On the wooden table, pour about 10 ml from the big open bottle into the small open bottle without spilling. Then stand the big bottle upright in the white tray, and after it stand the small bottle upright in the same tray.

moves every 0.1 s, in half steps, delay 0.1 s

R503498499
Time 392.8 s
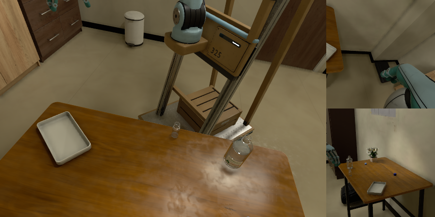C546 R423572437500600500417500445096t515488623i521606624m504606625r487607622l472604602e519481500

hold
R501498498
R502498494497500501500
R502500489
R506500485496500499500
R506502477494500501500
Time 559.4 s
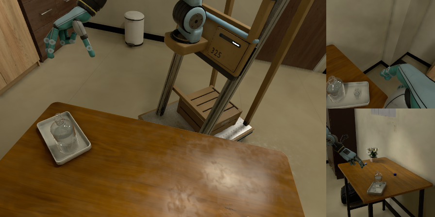C546 R436589386509589456403498476096t515488623i524606624m506606625r490540566l478539560e510482467

hold
hold
hold
hold
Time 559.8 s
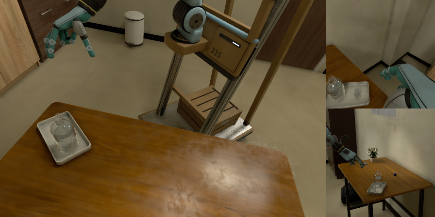C546 R436589386509589456403498476096t515488623i524606624m506606625r490540566l478539560e510482467

hold
hold
hold
hold
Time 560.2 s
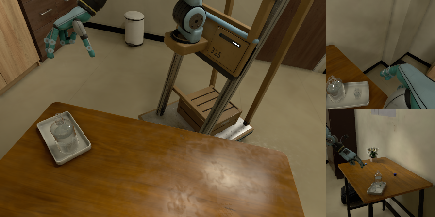C546 R436589386509589456403498476096t515488623i524606624m506606625r490540566l478539560e510482467

hold
hold
hold
hold
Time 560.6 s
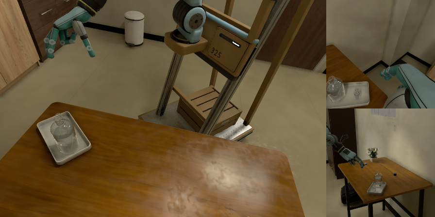C546 R436589386509589456403498476096t515488623i524606624m506606625r490540566l478539560e510482467

hold
hold
hold
hold
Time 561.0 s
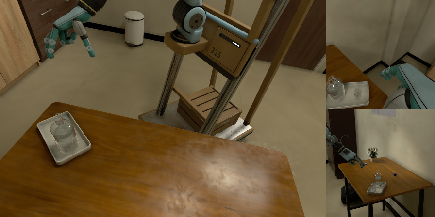C546 R436589386509589456403498476096t515488623i524606624m506606625r490540566l478539560e510482467

hold
hold
hold
hold
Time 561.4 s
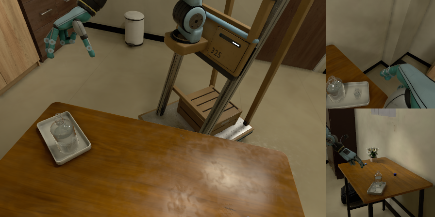C546 R436589386509589456403498476096t515488623i524606624m506606625r490540566l478539560e510482467

hold
hold
hold
hold
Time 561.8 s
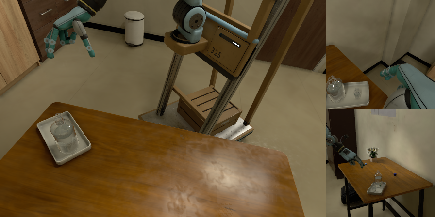C546 R436589386509589456403498476096t515488623i524606624m506606625r490540566l478539560e510482467

done
